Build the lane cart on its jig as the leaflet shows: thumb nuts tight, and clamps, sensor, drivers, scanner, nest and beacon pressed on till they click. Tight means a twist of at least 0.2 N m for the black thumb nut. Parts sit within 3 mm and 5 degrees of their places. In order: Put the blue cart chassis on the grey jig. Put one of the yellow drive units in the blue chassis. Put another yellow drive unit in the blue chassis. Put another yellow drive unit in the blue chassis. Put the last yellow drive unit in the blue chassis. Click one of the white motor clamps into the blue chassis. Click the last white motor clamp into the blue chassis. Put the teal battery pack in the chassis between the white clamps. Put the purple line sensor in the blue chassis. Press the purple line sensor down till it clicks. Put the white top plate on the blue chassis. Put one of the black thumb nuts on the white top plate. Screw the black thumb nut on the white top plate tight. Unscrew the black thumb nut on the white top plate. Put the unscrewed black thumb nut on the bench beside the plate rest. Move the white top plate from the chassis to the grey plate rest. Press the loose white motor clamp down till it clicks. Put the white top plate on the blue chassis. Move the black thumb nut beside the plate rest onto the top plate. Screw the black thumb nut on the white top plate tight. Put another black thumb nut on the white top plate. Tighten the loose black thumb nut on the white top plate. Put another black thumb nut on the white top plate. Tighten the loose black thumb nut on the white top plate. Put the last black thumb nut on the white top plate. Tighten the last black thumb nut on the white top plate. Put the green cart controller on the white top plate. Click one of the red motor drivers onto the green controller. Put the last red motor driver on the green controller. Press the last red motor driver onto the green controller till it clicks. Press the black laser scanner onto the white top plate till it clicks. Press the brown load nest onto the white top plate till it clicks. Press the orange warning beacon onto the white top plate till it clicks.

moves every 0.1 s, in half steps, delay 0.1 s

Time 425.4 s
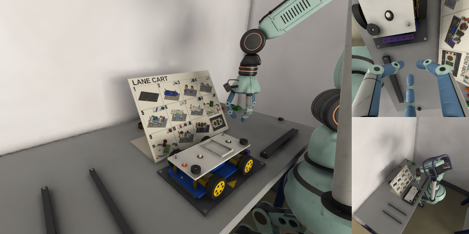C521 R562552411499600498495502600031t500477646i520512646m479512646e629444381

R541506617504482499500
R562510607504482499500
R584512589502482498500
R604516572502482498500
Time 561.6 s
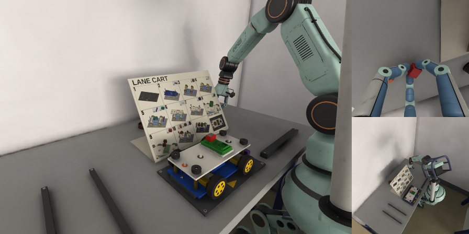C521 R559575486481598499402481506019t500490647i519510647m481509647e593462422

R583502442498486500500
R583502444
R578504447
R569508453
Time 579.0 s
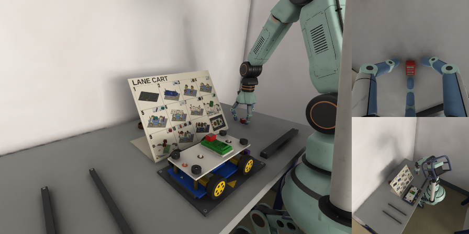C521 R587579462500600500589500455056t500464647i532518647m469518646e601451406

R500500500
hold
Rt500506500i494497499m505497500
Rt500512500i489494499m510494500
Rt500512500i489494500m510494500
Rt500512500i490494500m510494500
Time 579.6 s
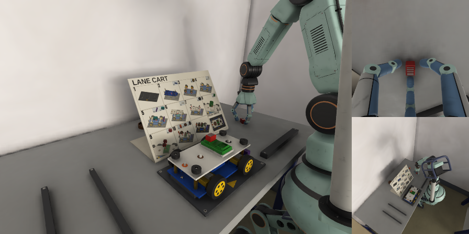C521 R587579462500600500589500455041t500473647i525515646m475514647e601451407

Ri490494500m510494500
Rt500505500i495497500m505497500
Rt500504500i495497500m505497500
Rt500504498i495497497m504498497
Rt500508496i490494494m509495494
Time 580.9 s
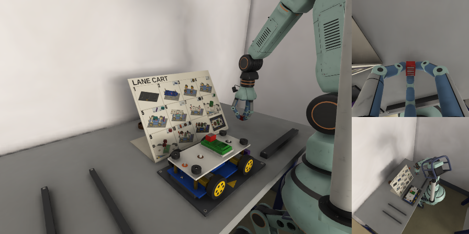C521 R581570449500600501599500488019t500483646i516509646m485508646e605446392

R441468392498432500500
R439470389498430502500
R439470387496430501500
R439470389496432499500
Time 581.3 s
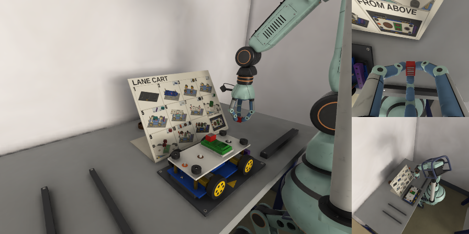C521 R568563426500600502592499539019t500483646i516509646m485508646e615444379

R439470389496432499500
R439470389496430501500
R439470389496432501500
R438470387496430499500
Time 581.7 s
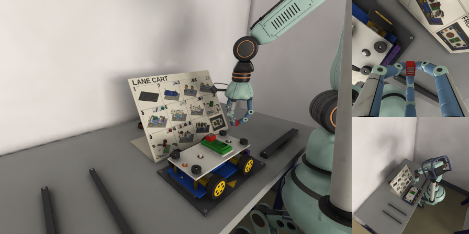C521 R553555399500600502555498583019t500483646i516509646m485508646e623444383

R438472387496430499500
R440476394496432499500
R448486406496438499500
R459498422496446499500
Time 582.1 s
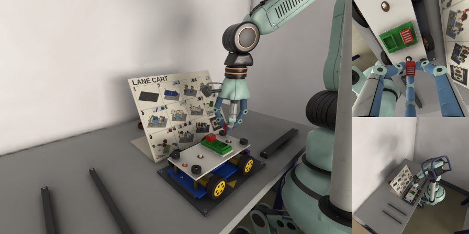C521 R542550378500600502512498599019t500483646i516509646m485508646e616444387

R475508452496464501500
R488516479498480502500
hold
R498504498498498500500
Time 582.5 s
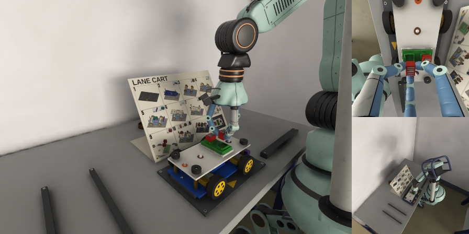C521 R536551367500600501483499599019t500483646i516509646m485508646e608445387

hold
R500500500
hold
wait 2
Ri488490493m510494495
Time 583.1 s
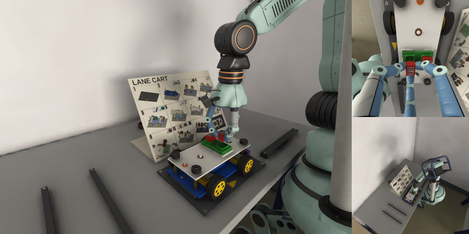C521 R535552366500600501482499598019t500483646i516509646m485508646e607445387

hold
hold
R500502500
R498506498500500502500
R498510498497498504500
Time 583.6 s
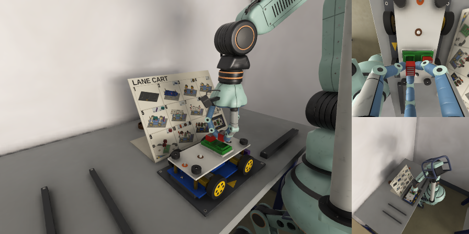C521 R535552366500600501482500598019t500483646i516509646m485508646e607445387

R498512498497498504500
R500512498497500504500
R498510498
hold
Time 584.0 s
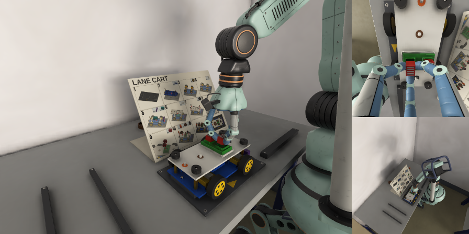C521 R535554366498600499482501598019t500483646i516509646m485508646e607445387

R500504500
R500508500
R500510500
R500512500
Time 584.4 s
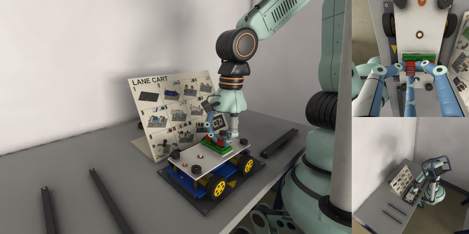C521 R535556366497600498482501598019t500483646i516509646m485508646e606445387

R502512500
R500508500
R500500500
hold
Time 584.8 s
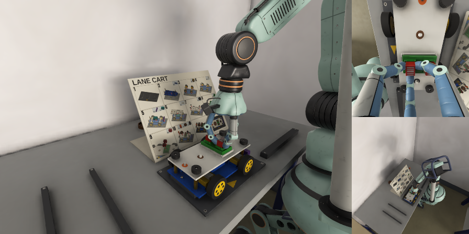C521 R535557366497600499482501598019t500482646i516509646m485508645e605445386

hold
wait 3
Rt500507497i492494496m505496498
Rt500501500i499499500m501499500
Rt500498500i502501500m499501500
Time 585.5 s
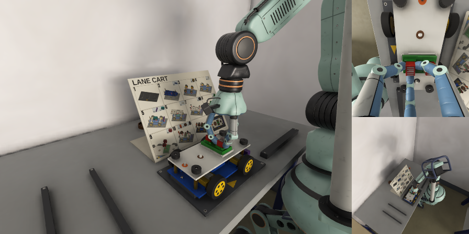C521 R535557366497600498482501598020t500482646i516509646m485508646e605445386

Rt500497500i503501500m497502500
hold
hold
R500496500i501501500
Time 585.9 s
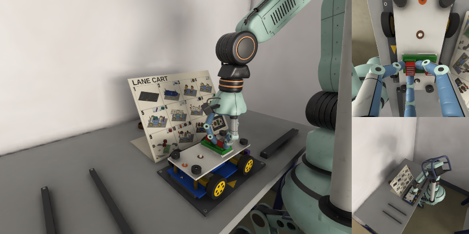C521 R535557366497600499482501598025t500479646i518510646m482510646e605445386

R500482500
R500474500t500499500
R498476502503498496500m499501500
R495484503503500495500t500499500i501501500
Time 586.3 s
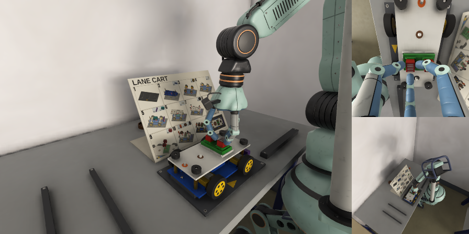C521 R535553366498600499482501598027t500478646i519510646m482510646e607445387

R498492502t500499500
hold
R500500500
hold
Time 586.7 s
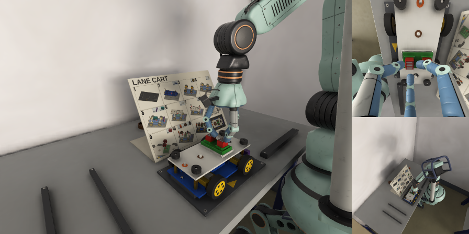C521 R535551366500600500482500598029t500477646i520511646m481511646e607445387

hold
Rt500503500i498499500m502499500
Rt500504500i496498500m503498500
Rt500504500
Rt500504500i496498500m503498500
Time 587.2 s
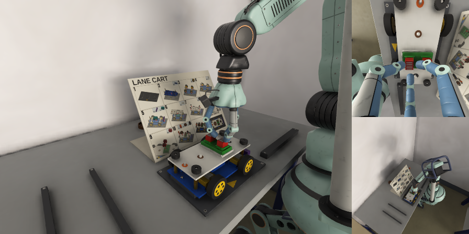C521 R535552366500600500482500598025t500480646i519510646m482510646e607445387

Rt500504500i496498500m503498500
Rt500504500i496498500m503498500
Rt500504500i496498500m503498500
Rt500504500i496498500m503498500
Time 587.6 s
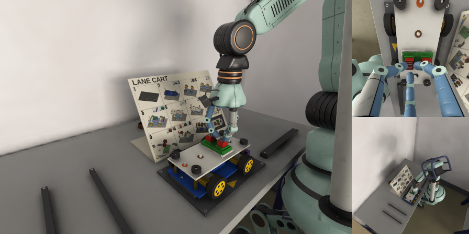C521 R535552366500600500482500598016t500485646i514508646m486508646e607445387

Rt500504500i496498500m503498500
Rt500504500i496498500m503498500
Rt500504500i496498500m504498500
Rt500504500i496497500
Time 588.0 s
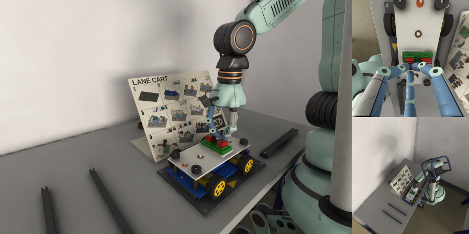C521 R535552366500600500482500598007t500490646i510506647m489506646e607445387

Rt500504500i496497500m504498500
Rt500504500i496497500m504498500
Rm504498500
R500504500t500502499i497498498m502499499
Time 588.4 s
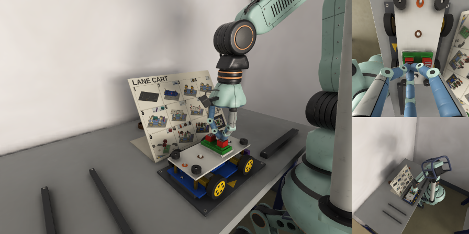C521 R535552366500600500482500598000t500493647i507504648m492505647e607445387

R500508500t500506497i493496496m506497497
R500510500
R500514500i492495496m506496496
R502518500t500510495i487492492m511493493
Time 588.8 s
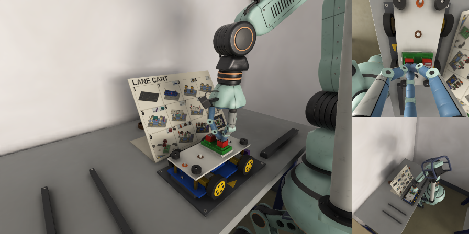C521 R534552366499600500482500598000t500493647i506504647m493504647e606445387

R502522500t500513493i484490489m515491490
R502526500i484490490
R502530500
R500500500500500500500m514492491
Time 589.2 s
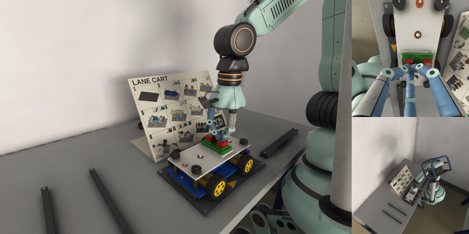C521 R534553366498600499482500598000t500494646i505504646m494504646e606445387

R500500500500500498500
hold
R502502500
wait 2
R504494501500498498500
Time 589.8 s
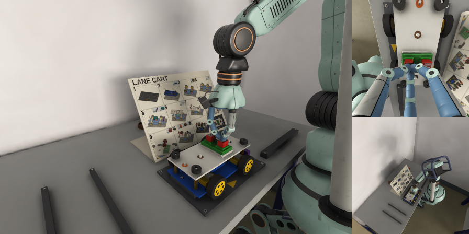C521 R534552366499600500482500598000t500494647i505504647m494504646e606445387

R504486501t500506497i492494495m507496496
R500484500t500504498i495496497m504498498
R500486500t500504498i495497497
R500492500t500504498
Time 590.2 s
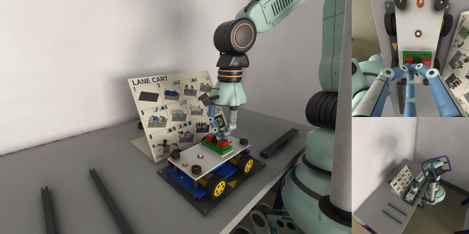C521 R535550366500600500481500598000t500494647i506504647m493504647e607445387

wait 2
Rt500503498i495497497
Rt500494500i503502499m497502500
Rt500478501i518510501m483510501
R500498500t500469500i527516500m475515500
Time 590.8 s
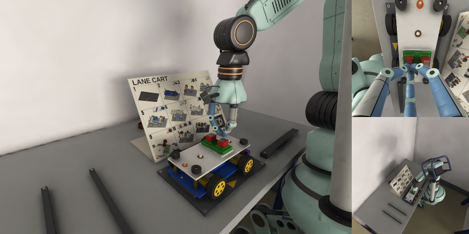C521 R535549366500600500481500598000t500492647i506505647m492505647e608445387

Rt500474499i524514500m477513500
hold
hold
Rt500499500
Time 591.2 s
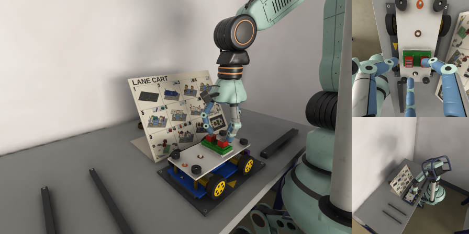C521 R535549366500600500481500598059t500461647i532519647m468518647e608445387

Ri501500500
Rt500501500i500499500
hold
R500498500
R500490500
R500466500
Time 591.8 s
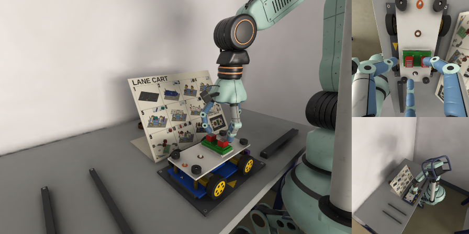C521 R535549366500600500481500598062t500461646i534520647m466520647e608445387

R499440504
R496412520
R493398542500498500500
R491414574
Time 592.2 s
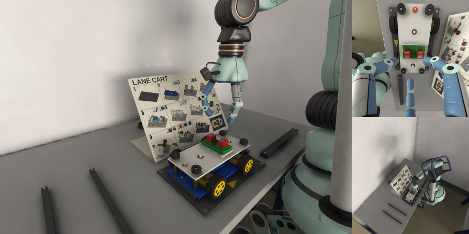C521 R534533369499600500481500598062t500461646i534520647m466520647e614445388

R485436601
R484458615502498498500
R483470623
R482474627502498498500
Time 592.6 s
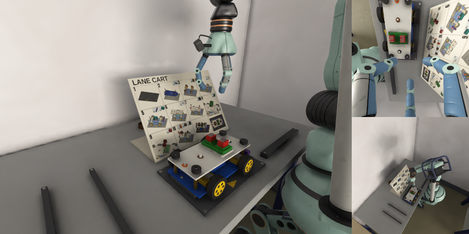C521 R531520391500600499479501598062t500461646i534520647m466520647e618444387

R482476625
R482474627502498500500
R482476627502496500500
R480478629
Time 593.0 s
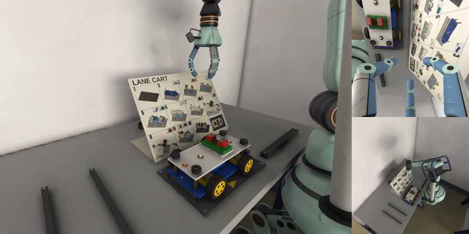C521 R528514418499600499478501597062t500461646i534520647m466520647e609445386

R474480627504498499500
R467482622
R460486614502498500500
R461492592502498500500
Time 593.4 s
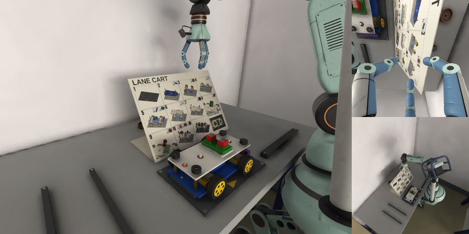C521 R522509445500600499476501597062t500461646i534520647m466520647e595449395

R464498568
R465504552
R461510549
R454526556502498500500
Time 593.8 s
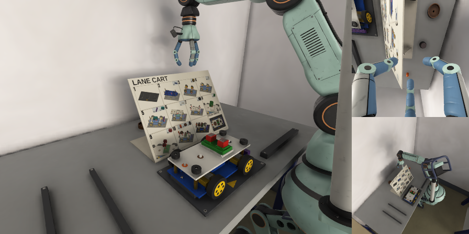C521 R513509459500600500475500597062t500461646i534520647m466520647e582457406

R449540559
R462544545500498500500
R476544530
R484554519
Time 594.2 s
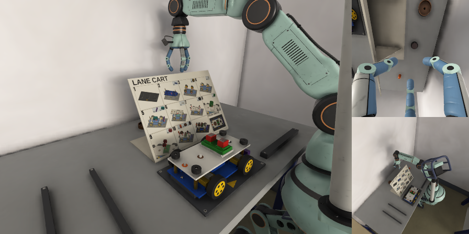C521 R504517470500600499474501596062t500461646i534520647m466520647e571469415

R484576519
R487602516502498500500
R492618511
R497624505
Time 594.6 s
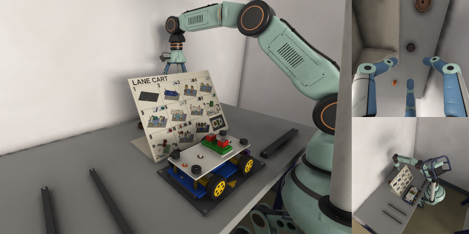C521 R501536474500600500473500596062t500461646i534520647m466520647e568473418

R500624502
R500606500500498502500
R500584498
R500554500
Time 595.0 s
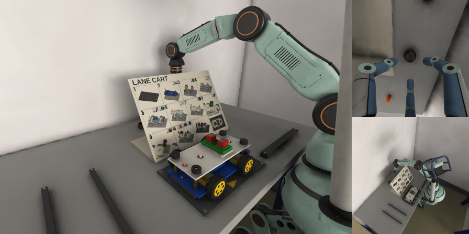C521 R501562474500600500472500596062t500461646i534520647m466520647e565477421

R500532500
R500514500
hold
hold
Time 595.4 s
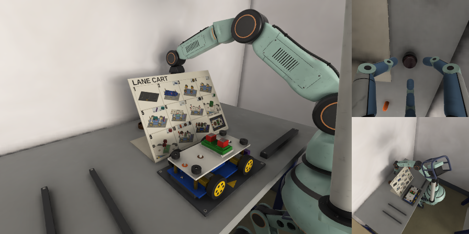C521 R501567474500600500472500596062t500461646i534520647m466520647e565478422

hold
hold
R504520501
R505542503500498498500
R504550503
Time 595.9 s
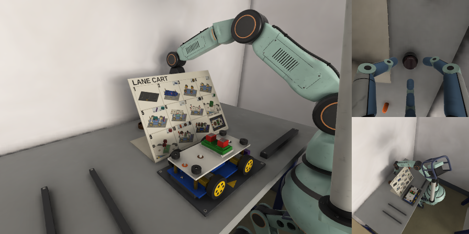C521 R501570474500600500472500596062t500461646i534520647m466520647e565478422

R500546500
R500532500
R500522500
hold
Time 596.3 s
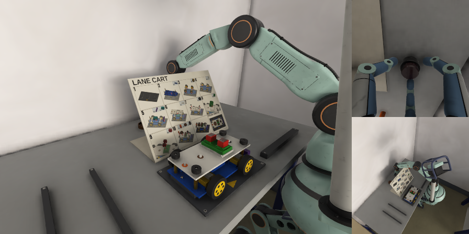C521 R501578474501600500471500596062t500461646i534520647m466520647e563482424

R500502500
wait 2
Rt500505500i495497500m505497500
hold
Rt500505500i495497500m505497500
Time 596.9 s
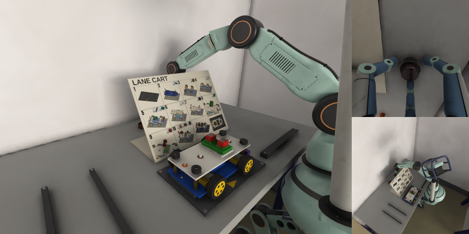C521 R501579474501600500471500596060t500462646i533519647m467519647e562482424

Rt500505500i495497500m505497500
Rt500505500i495497500m505497500
Rt500505500i495497500m505497500
Rt500505500i495497500m505497500
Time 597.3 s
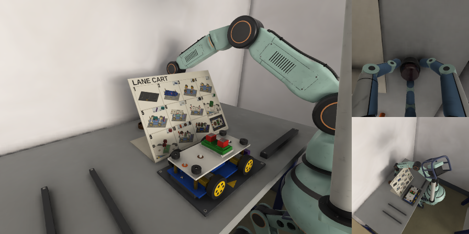C521 R501579474501600500471500596045t500469646i526515647m473515647e562482424

Rt500499500i499499500m505497500
Rt500501500i498498499m501499500
Rt500515494i480488490m518490491
Rt500527488i467482480m530483481
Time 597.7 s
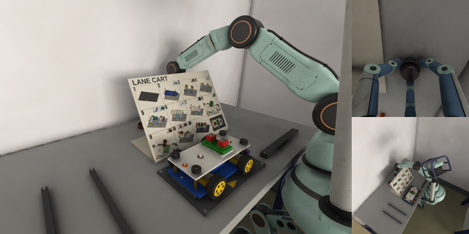C521 R501579474501600500471500596040t500470647i525514647m477513647e562482424

Rt500528486i466481478m532482478
R500484500t500527487m531482480
R500456500i468480479
R500422500m531482480
